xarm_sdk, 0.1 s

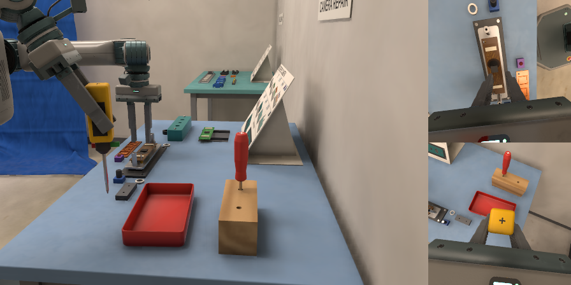R 552 -503 232, 52 4 -86, 8 -100 0, 42. L 566 -74 72, -1 1 -100, -98 19 1, 34. Camera 695 -1205 402, 8 95 -30, 100 -9 0
right.set_servo_cartesian([551.7, -502.6, 231.5, -179.9, -31.2, 4.2])
right.set_gripper_position(278)
left.set_servo_cartesian([566.1, -73.6, 72.4, 179.2, 0.4, -100.9])
left.set_gripper_position(223)

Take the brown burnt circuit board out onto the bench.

right.set_servo_cartesian([551.6, -502.4, 232.6, -179.9, -31.3, 4.3])
right.set_gripper_position(212)
left.set_servo_cartesian([575.6, -91.5, 69.3, 179.9, 0.2, -100.9])
